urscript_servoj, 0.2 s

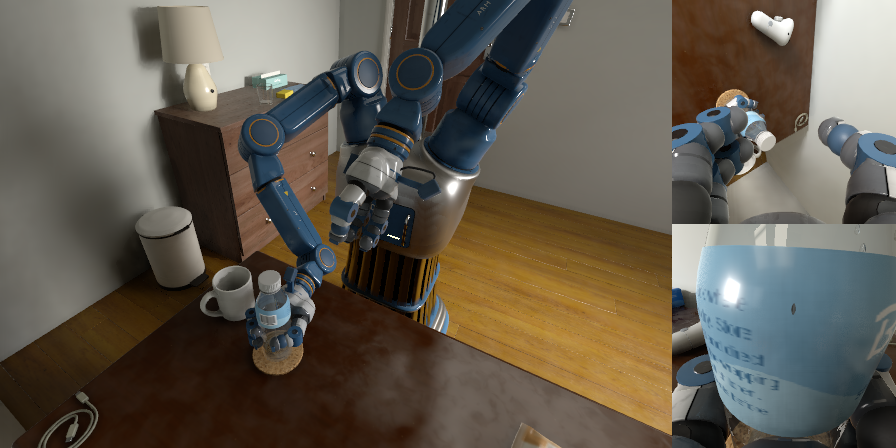R joints 21 96 24 87 151 76 -132, 625 -16 762, 98 17 0, 17 -98 0, 16, tips 0 -21 114, 15 18 115, -15 18 115. L joints -6 27 6 116 -86 20 -98, 551 103 1001, 61 -9 -79, 79 1 61, 54, tips 0 39 116, 15 -37 117, -16 -37 117. Torso joints 156. Camera 887 272 1271, -71 -41 -57, -51 86 2
servoj([0.3714, 1.6724, 0.4240, 1.5113, 2.6317, 1.3327, -2.3077]) # right
rq_move(219) # right
set_thumb([0.000, -0.021, 0.114]) # right
set_index([0.015, 0.018, 0.115]) # right
set_middle([-0.015, 0.018, 0.115]) # right
servoj([-0.1128, 0.4650, 0.1048, 2.0206, -1.5012, 0.3551, -1.7065]) # left
rq_move(135) # left
set_thumb([0.000, 0.039, 0.116]) # left
set_index([0.015, -0.037, 0.117]) # left
set_middle([-0.016, -0.037, 0.117]) # left
set_torso([0.156])

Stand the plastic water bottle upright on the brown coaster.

servoj([0.3715, 1.6761, 0.4218, 1.5059, 2.6248, 1.3334, -2.3025]) # right
rq_move(216) # right
set_thumb([0.000, -0.022, 0.113]) # right
set_index([0.015, 0.018, 0.114]) # right
set_middle([-0.015, 0.019, 0.114]) # right
servoj([-0.1123, 0.4656, 0.1051, 2.0195, -1.4994, 0.3550, -1.7082]) # left
